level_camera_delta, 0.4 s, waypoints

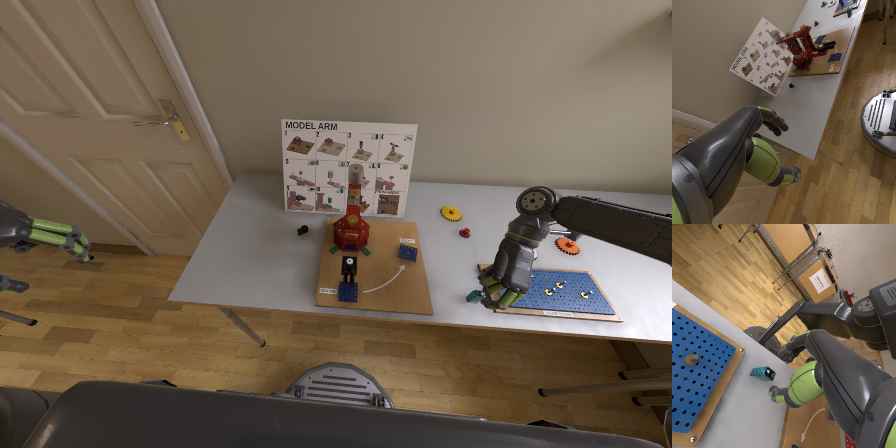R 365 520 225, -25 97 4, -18 0 -98, 47, tips 15 17 124, 23 78 125, 6 79 125, -10 40 66, -21 39 60. L -448 315 169, 0 100 0, -71 0 -70, 61, tips 15 -9 125, 24 -85 125, 7 -84 125, -10 -40 66, -22 -40 59. Base. Head 5 50. Camera 1396, 0 77 64, 100 0 0

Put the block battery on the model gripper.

R500503500501501500484t500508499i500494500m500495500r500501500l500500500 L500500500t500500500r500500499l500500499 B500500500 E499500
